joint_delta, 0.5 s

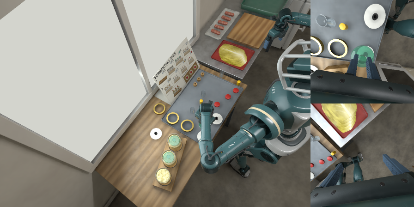R joints 100 73 -81 115 -79 105 -127, 379 -335 285, 0 0 -100, -17 -99 0, 110. L joints 71 90 -79 134 -96 84 -34, 300 344 144, 1 0 -100, -98 -21 -1, 23. Torso joints 394. Base. Camera -50 750 1400, 47 -18 -87, -60 -78 -16

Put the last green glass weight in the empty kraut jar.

R500500500500499500500500 L540692480411568487219491 B500500500
